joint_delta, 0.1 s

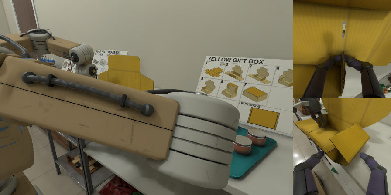R joints 69 63 -102 133 0 -34 156, 407 -145 864, 63 60 -49, 72 -69 8, 95, tips 0 -56 146, 0 55 146. L joints 101 1 -110 79 -73 -5 91, 476 105 816, 27 8 -96, -23 97 2, 0, tips 0 8 143, 0 -5 144. Torso joints 420. Base. Camera 4 -608 1178, 71 62 -33, 65 -76 -3

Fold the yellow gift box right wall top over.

R538502506449429618560499t500502501i500500500 L486501492496512492496500t500476486i500537473 B500500500
